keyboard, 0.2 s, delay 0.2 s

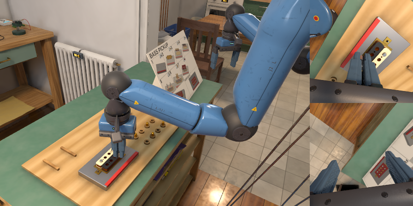R 333 410 985, 0 100 0, -95 0 -30, 94. L -80 504 507, 0 100 0, -100 0 8, 8. Base. Camera 598, 3 54 84, 100 -5 0

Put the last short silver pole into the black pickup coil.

L> a9 f2 s3 e8 x8
